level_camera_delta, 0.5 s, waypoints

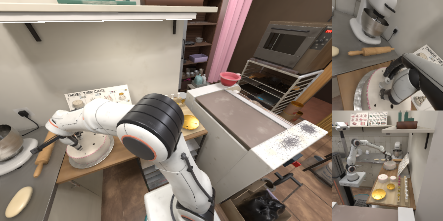R -511 564 342, -4 100 1, -83 -4 56, 43, tips 21 34 177, 34 98 178, 9 99 178, -14 57 93, -31 56 82. Base. Camera 1599, 0 66 75, 100 0 0

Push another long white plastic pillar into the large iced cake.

R514448512500501500500t500500500i500500500m500500500r500500500l501499503 B500500500
